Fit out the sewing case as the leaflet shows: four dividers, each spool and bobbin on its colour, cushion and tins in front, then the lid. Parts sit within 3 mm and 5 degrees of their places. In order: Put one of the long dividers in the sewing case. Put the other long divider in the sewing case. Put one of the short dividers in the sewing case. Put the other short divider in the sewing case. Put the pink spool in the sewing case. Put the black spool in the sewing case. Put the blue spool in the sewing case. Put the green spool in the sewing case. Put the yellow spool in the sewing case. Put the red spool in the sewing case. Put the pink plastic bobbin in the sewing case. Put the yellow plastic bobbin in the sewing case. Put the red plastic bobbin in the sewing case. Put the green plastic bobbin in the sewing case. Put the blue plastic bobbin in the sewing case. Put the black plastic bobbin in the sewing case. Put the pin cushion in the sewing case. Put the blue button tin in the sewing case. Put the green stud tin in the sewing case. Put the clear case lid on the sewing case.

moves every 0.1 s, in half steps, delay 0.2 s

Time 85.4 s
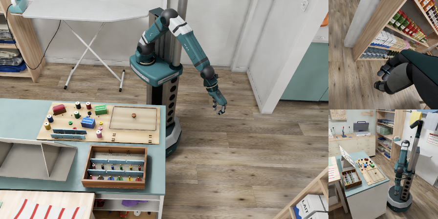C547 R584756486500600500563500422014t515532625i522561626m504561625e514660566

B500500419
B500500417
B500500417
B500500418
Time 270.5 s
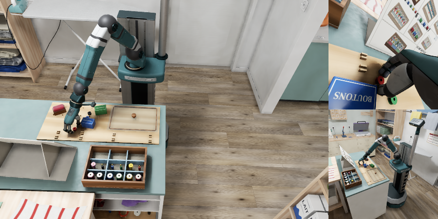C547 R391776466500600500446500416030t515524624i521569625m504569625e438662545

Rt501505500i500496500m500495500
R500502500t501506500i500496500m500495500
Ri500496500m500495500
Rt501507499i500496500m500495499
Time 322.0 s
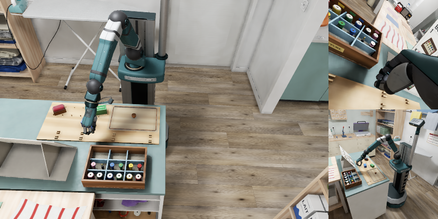C547 R424758444500600500470500405004t516535624i521550624m504558625e452660542

R546500401497488500500i500499500m500495499
R543502407497490500500m500495498
R539502414497492500500
R530502425497494500500
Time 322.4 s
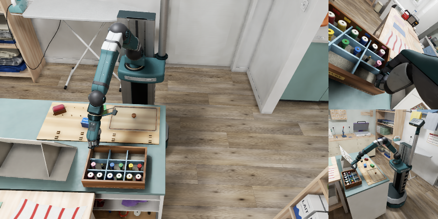C547 R433758424500600501479501402003t516535624i521549624m504558625e453670529

R523506438499494501500
R514516458
R507526476t498503499i500501500
R504526490t498502500i500502501m500497499
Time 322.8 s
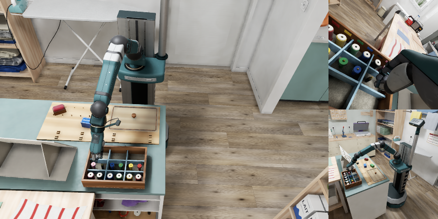C547 R439760409500600501483501401003t516535624i521548624m504557625e454680520

R501518496
R500510500
hold
R500500500500500500500
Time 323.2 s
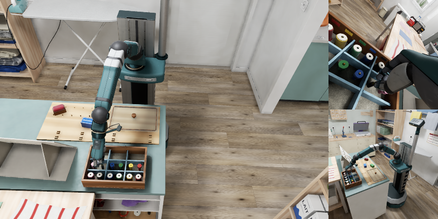C547 R439764407500600500484500401005t515533625i521550625m504557625e454682518

hold
R500500500
hold
R503500500
R507502499
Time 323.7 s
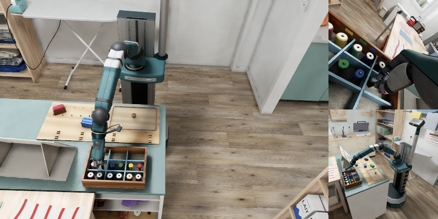C547 R439764407500600500484500401005t515534625i521551625m504557625e454682518

R510504499500498500500
R510502499
R510502499
R507502499
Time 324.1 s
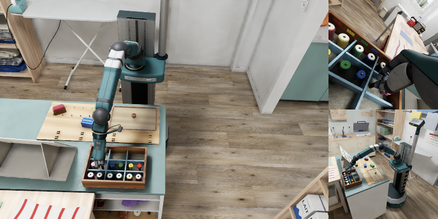C547 R441765407500600500484500401005t515534625i521551625m504557625e455682518

hold
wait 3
R500502500
R500506500
R500508500
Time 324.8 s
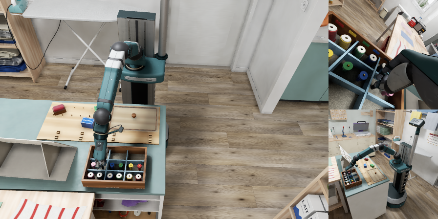C547 R442765407500600500485500401005t515534625i521551625m504557625e455683518

R501506499
R501504499
R500504500
R500504500t500503499
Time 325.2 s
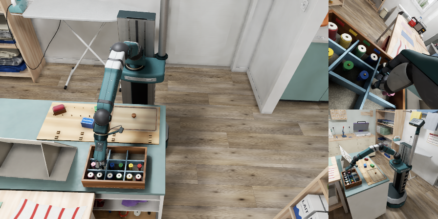C547 R442767406500600500485500401005t515534625i521551625m504557625e455683517

R500504500
hold
hold
hold
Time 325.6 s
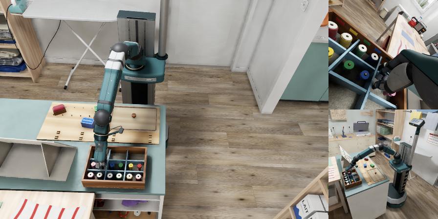C547 R442767406500600500485500401005t515534625i521551625m504557625e455684517

R500502500
R500504500
R499506501
R499506501
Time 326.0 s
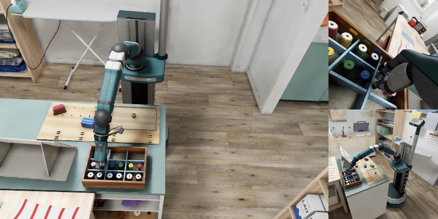C547 R442768406500600500485500401005t515534624i521551625m504557625e455684517

hold
hold
hold
Rt500501500m500498500
Rt500499500m500499500
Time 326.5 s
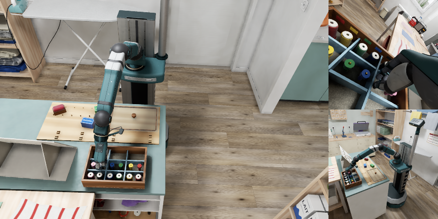C547 R442769406500600500485500401005t515534624i521551625m504557625e455684517

R501500501t500498500i500502500m500502500
Rt500496500i500505500m500504499
Rt500496500i500505500m500505499
Rt500499500m500503500
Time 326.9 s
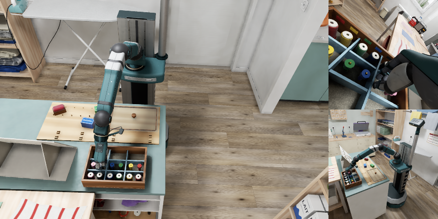C547 R442769406500600500485500401008t515532625i521551625m504559626e455684517

Ri500507501
hold
Rt500498500i500509500m500503500
hold
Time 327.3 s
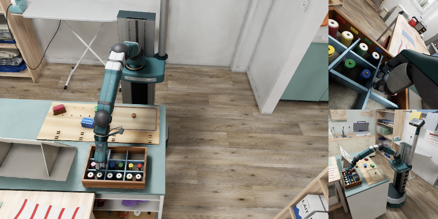C547 R442769407500600500485500401015t515530625i521558625m504563625e455684517

hold
R499500501
hold
hold
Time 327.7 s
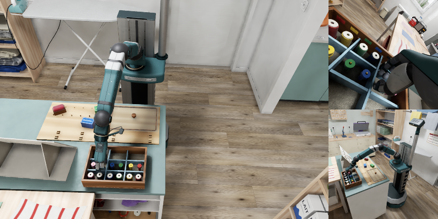C547 R442769407500600500485500401022t515528625i521565625m504566625e455684517

hold
R501492499
R503484500
R500474500
R499468501
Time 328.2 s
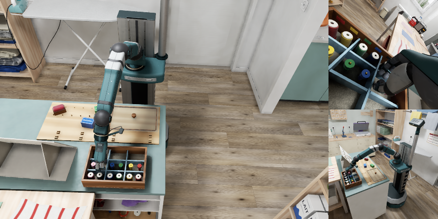C547 R442767407500600500485500401022t515528625i521566625m504566625e455683517

R497458503
R497454508t500498500i500501501m500501500
R491462525500502500500
R483478545500504500500t500497500i500503500m500503500
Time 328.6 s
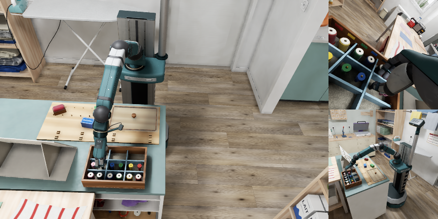C547 R441759407500600500485500401023t515528625i521566625m504566625e455680520

R470490566500506500500
R461494583500508500500t500496500i500504500m500504500
R457494596500510500500
R457490604501512499500t500496500i500504500m500504500
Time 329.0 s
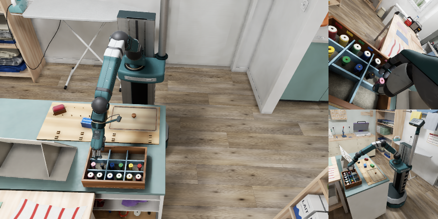C547 R436756420500600499480499402029t515525625i521569625m504569625e454669529

R451492604503512500500
R446494601503514500500t500496500i500504500m500504500
R444496600503516500500
R444496600501516499500t500496500i500503500m500503500
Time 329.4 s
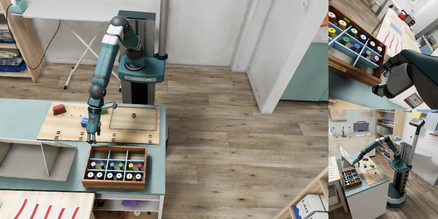C547 R427755441500600499472499404037t515521625i521573625m504573625e453658544

R441496597500518500500
R436498594501518501500t500497500i500503500m500503500
R429496593503520500500i500502500m500502500
R424496591503522500500t500498500i500502500m500502500
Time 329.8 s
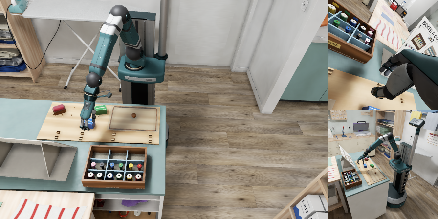C547 R415754461500600499460499408044t515517625i521576625m504576625e452652556

R420498587500524500500
R416500583500524500500t501498500i500501500m500501500
R410500580501524501500i500501500
R408498577501526501500i500501500m500501500
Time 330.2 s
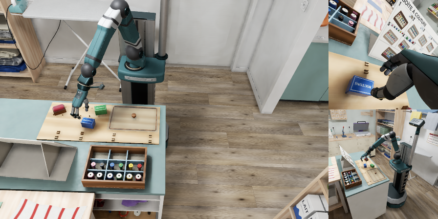C547 R400754479500600499445499416048t515515625i521578626m504578625e451649565

R409498579501526501500t500499500i500501500
R408498580501526501500t500499500i500502500m500502500
R406498581501526501500
R405500583501526501500t500498500
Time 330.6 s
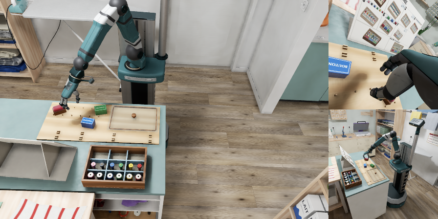C547 R383753494500600499431499427050t515514625i521579625m504579625e449648570

R403500581501526501500t500499500
R403500579500526503500t500498500i500501500m500501500
R406500576500524503500t500499500
R412498573501522501500t500499500i500501500m500501500
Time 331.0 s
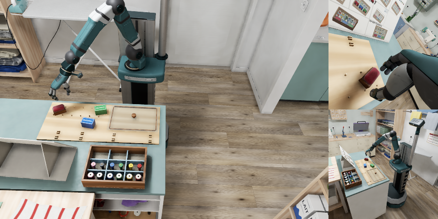C547 R365753509499600499419499441053t515513625i521581625m504581625e444649572

R422498566500520500500i500501500
R433498558500518500500t500499500m500501500
R447498549501514501500
R460498542501510501500
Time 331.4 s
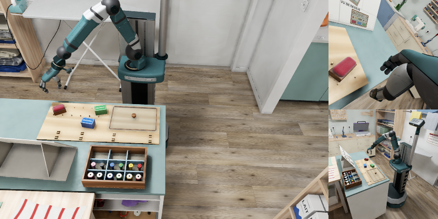C547 R349753522499600499411499454054t515512625i521582625m504582625e438651573

R473498530500506503500
R484498521
R493500510500502500500
hold
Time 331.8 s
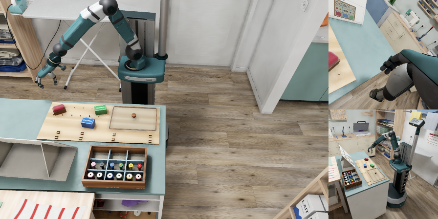C547 R343753528498600499409498458055t515512625i521582625m504582625e435651574

hold
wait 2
B500500504
B499500510
B498500517
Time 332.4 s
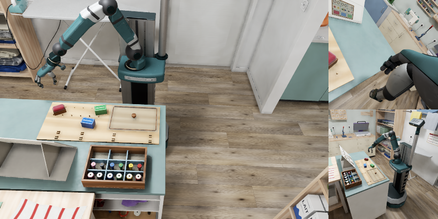C547 R343753529499600499409498459055t515512625i521582625m504582625e435651574

B498500524
B498500531
R501500499 B497500538
B496500544
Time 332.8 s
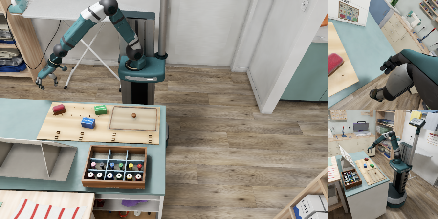C547 R347753523499600499411498454055t515512625i521582625m504582625e437651573

B495500550
B495500555
R501500499 B494500561
B494500566
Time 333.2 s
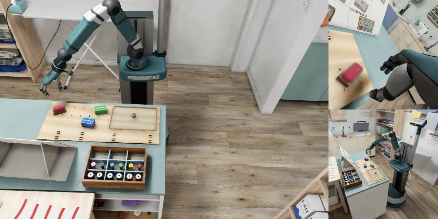C547 R359753509499600499418498443055t515512625i521582625m504582625e442651571

B494500571
B493500575
B493499578
B492499582
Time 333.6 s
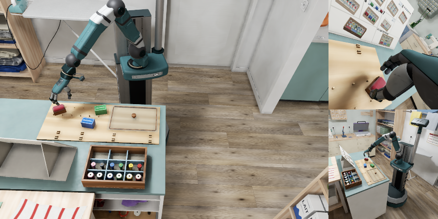C547 R379753493499600499431498428055t515512625i521582625m504582625e449651569

B492499584
R501500499 B492499586
B493499588
B492499589
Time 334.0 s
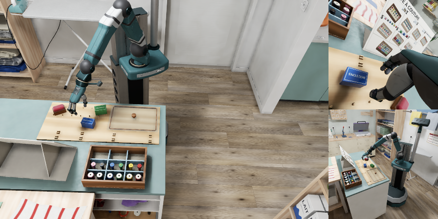C547 R407753478499600499450498414055t515512625i521582625m504582625e457651569

B492499589
B492499588
B492499587
B492499586
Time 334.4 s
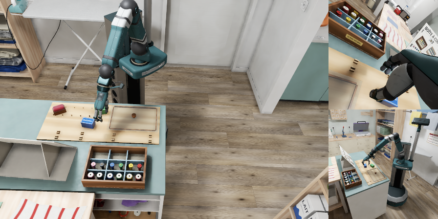C547 R441753471500600498473498404055t515512625i521582625m504582625e466651571

B493499584
B493499582
B493499579
B493499575
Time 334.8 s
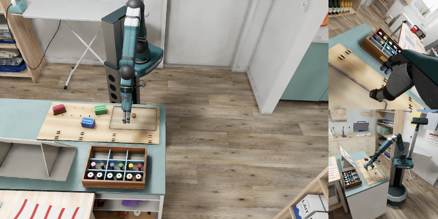C547 R474753472500600498498498400055t515512625i521582625m504582625e473651575

B494499571
B494499566
R500500500 B495499561
B495499556
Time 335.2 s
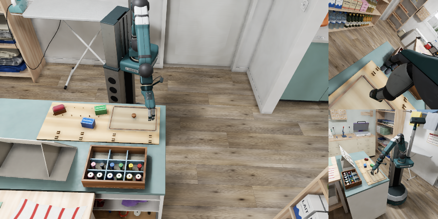C547 R502753479500600498519498402055t515512625i521582625m504582625e479651580

B496499551
B496499544
B497499538
R499500499 B497500531
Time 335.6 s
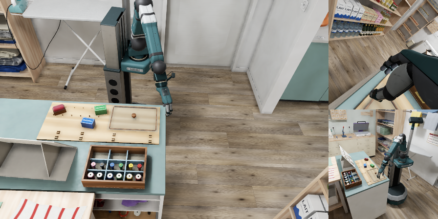C547 R521753488501600499535498406055t515512625i521582625m504582625e482651584

B498500525
B498500518
R500500500 B499500511
hold
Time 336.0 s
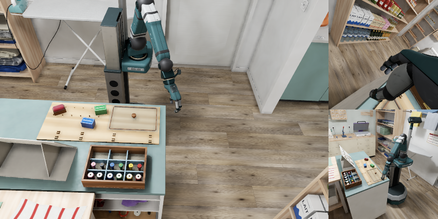C547 R530753494501600499542498409055t515512625i521582625m504582625e483651586

B496500500
B490500500
B482500499
B475500498
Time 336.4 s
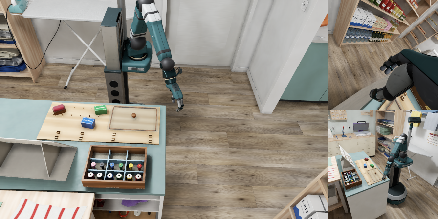C547 R531753495501600499544498410055t515512625i521582625m504582625e482651586

B469500496
B463500496
B456500496
B450500497
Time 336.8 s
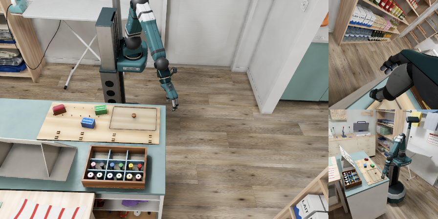C547 R520753496501600499544498410055t515512625i521582625m504582625e470651587

B446500497
B441500497
B437500497
B433500497
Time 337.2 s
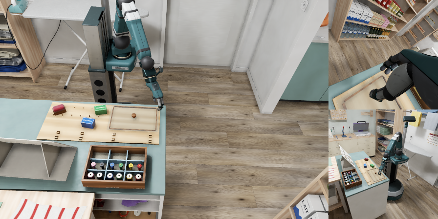C547 R499753496501600499543498410055t515512625i521582625m504582625e447651587

B430501497
B427501497
B425501498
B424500499
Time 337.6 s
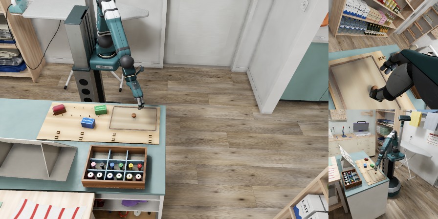C547 R470753496501600499543498410055t515512625i521582625m504582625e418651588

B424500499
B424500499
B424501498
B426501498
